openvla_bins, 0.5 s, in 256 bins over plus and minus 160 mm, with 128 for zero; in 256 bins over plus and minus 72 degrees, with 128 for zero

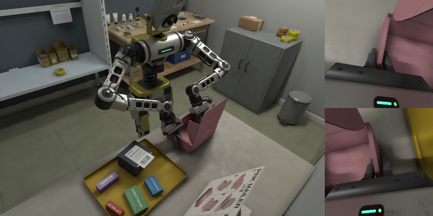R 86 182 1060, 36 91 21, -73 42 -55, 20. L 242 93 1183, 35 92 20, -72 40 -56, 20. Base. Camera 1684, 4 -78 -62

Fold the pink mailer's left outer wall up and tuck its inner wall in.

126 124 126 128 128 128 60 127 124 126 128 128 129 61 128 128 128
